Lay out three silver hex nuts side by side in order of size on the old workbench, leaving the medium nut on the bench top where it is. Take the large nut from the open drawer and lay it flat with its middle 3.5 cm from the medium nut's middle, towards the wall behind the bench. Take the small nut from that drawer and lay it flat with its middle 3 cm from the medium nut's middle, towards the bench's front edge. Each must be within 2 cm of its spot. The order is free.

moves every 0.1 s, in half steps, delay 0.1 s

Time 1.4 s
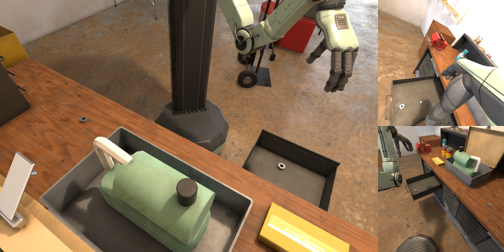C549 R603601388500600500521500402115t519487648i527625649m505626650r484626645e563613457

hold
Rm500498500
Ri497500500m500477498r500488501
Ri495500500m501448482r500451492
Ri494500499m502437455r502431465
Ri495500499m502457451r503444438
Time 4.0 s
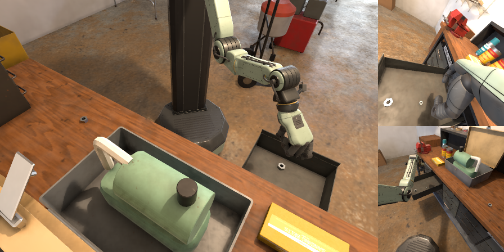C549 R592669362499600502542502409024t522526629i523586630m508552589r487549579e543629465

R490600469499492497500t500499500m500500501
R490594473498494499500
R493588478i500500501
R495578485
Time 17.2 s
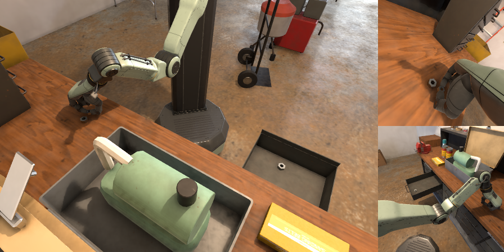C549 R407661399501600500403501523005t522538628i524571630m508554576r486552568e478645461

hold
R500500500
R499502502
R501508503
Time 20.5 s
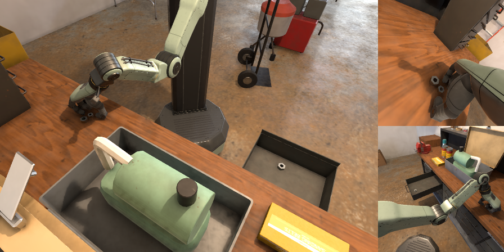C549 R408665399501600500403501523028t522523629i522588631m508552589r487548579e479647462

R509436499500498500500t500507498i501494498m500500496r500500496
R527430497500494500500t500501500i500500501m500500501r500500501
R559448489500486500500
R584472483500478500500
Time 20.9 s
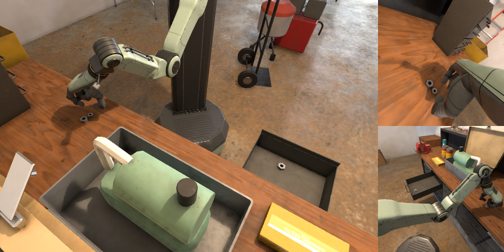C549 R412652398500600499402501519022t522528628i523586630m508552588r487548578e478643459

R591492483503470499500
R584502485503464499500
R575506486501464498500
R570506487501464498500
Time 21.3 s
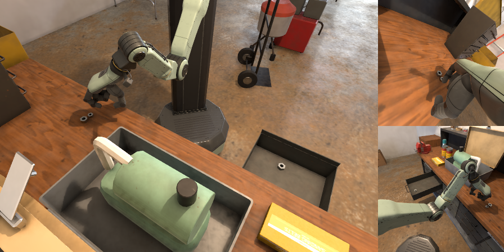C549 R431650395500600500400500495025t522526628i522587631m508552590r487548580e487648459

R570506487500464500500
R570506487498462499500
R570504487499462497500
R569504486501464498500
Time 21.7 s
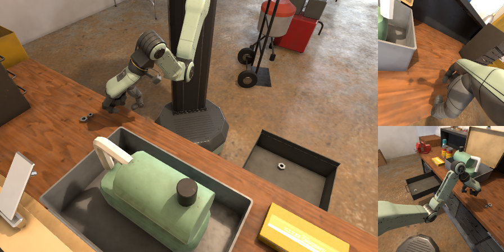C549 R447651392500600500406500467025t522526628i522587631m508553590r487548580e495654463

R569506486501464498500
R568506488501464498500
R568504488500464500500
R567506490498464499500
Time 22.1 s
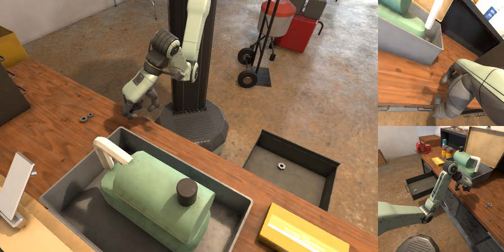C549 R463652389500600501419500442025t522526628i522587631m508553590r487548580e500657466

R567508490499464497500
R567508492501464498500
R569508491501464498500
R568510492501464498500
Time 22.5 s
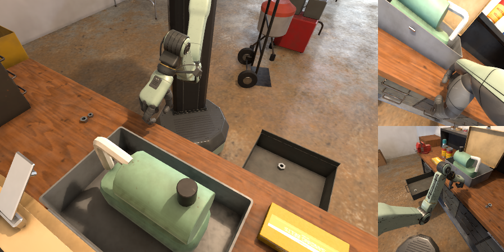C549 R478653387500600500438500421025t522526628i522587631m508553590r487548580e505660469

R570510493499464497500
R570510493499464497500
R568514492500464500500
R568516492500464500500
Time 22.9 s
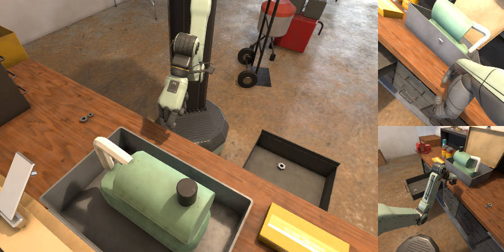C549 R494656385500600500463500407025t522526628i522587631m508553590r487548580e509662472

R570514495499464497500
R568514494499464497500
R567516496501464498500
R566518498501464498500
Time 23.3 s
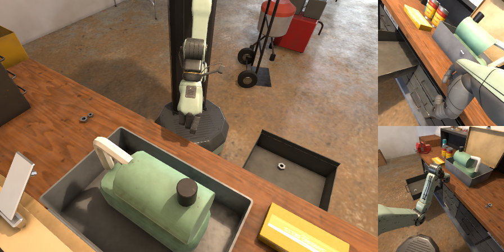C549 R510659384500600500491500400025t522526628i522587631m508553590r487548580e512663474

R566516498501464498500
R566516498501464498500
R568518499498464499500
R568520501498464499500
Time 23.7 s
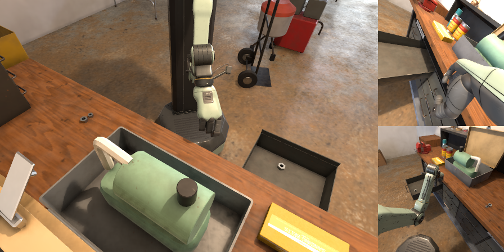C549 R525663384500600501519501402025t522526628i522587631m508553590r487548580e515664475

R568518501501464498500
R566520498501464498500
R566520498499464497500
R568520501499464497500
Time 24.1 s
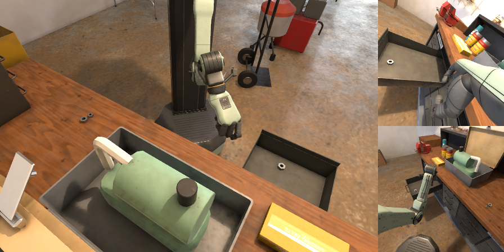C549 R540668384499600501546501411025t522526628i522587631m508553590r487548580e519664475

R572520500500464500500
R578524500500466500500
R589530500501470498500
R597532501499478497500
